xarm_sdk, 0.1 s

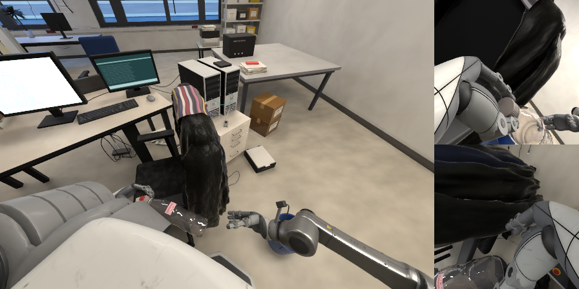R 298 94 811, -49 86 -11, 49 17 -85, 104, tips 9 -10 133, 25 112 135, 6 113 135, -11 113 131. L 174 400 838, 23 -96 -15, -97 -23 1, 23, tips 15 -32 134, 25 -70 136, 6 -71 135, -11 -65 131. Camera 120 43 1398, 59 37 -72, 53 -85 0
right.set_servo_cartesian([298.0, 94.3, 811.5, -97.4, -30.7, 33.4])
right.set_gripper_position(850)
right.move_thumb(8.8, -10.0, 133.1)
right.move_index(24.9, 112.3, 134.9)
right.move_middle(6.5, 112.7, 135.3)
right.move_ring(-11.4, 113.1, 131.3)
left.set_servo_cartesian([174.5, 400.3, 838.3, 174.9, -81.4, -71.4])
left.set_gripper_position(186)
left.move_thumb(15.4, -31.5, 134.0)
left.move_index(25.2, -69.8, 135.6)
left.move_middle(6.5, -71.1, 134.9)
left.move_ring(-11.0, -65.2, 131.2)

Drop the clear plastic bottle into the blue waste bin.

right.set_servo_cartesian([283.7, 94.7, 797.1, -92.8, -30.1, 30.0])
right.move_index(24.9, 112.2, 134.9)
right.move_middle(6.5, 112.7, 135.4)
right.move_ring(-11.4, 113.0, 131.4)
left.set_servo_cartesian([175.0, 379.9, 820.5, 174.5, -83.9, -68.0])
left.set_gripper_position(67)
left.move_thumb(16.4, -56.5, 126.0)
left.move_index(23.0, -54.1, 130.4)
left.move_middle(6.2, -61.6, 131.9)
